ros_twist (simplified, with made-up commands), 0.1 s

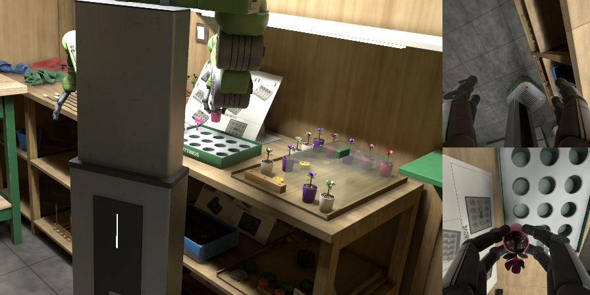R 608 28 970, 0 -1 -100, -93 36 0, 18, tips 18 -17 145, 18 17 145, -18 19 146, -18 -19 146. L 332 461 948, 0 0 -100, 64 -77 0, 126, tips 18 74 147, 18 -74 147, -18 -74 147, -18 74 147. Base. Camera -1144 -560 1473, 90 29 -33, 33 -94 8

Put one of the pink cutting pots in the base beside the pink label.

right_twist: {linear: {x: 0.008, y: 0.060, z: -0.117}, angular: {x: 0.00, y: 0.00, z: 0.00}}
right_gripper: {position: 0.003}
right_thumb: {thumb_x: 0.000, thumb_y: 0.000, thumb_z: 0.000}
right_index: {index_x: 0.000, index_y: 0.000, index_z: 0.000}
right_middle: {middle_x: 0.000, middle_y: 0.000, middle_z: 0.000}
right_ring: {ring_x: 0.000, ring_y: 0.000, ring_z: 0.000}
left_twist: {linear: {x: 0.000, y: 0.003, z: -0.002}, angular: {x: 0.00, y: 0.00, z: 0.00}}
left_gripper: {position: 0.126}
left_thumb: {thumb_x: 0.000, thumb_y: 0.000, thumb_z: 0.000}
left_index: {index_x: 0.000, index_y: 0.000, index_z: 0.000}
left_middle: {middle_x: 0.000, middle_y: 0.000, middle_z: 0.000}
left_ring: {ring_x: 0.000, ring_y: 0.000, ring_z: 0.000}
cmd_vel: {linear: {x: 0.000, y: 0.000}, angular: {z: 0.00}}
